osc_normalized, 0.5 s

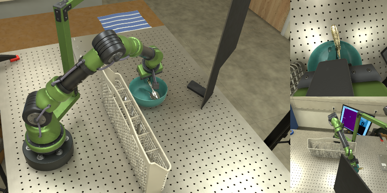R 184 463 63, -22 41 -89, 69 71 15, 13. Camera 539 -516 924, -25 69 -68, 92 39 5

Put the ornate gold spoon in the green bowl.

[0.000, 0.002, -0.027, 0.003, 0.002, 0.001, 0.40]
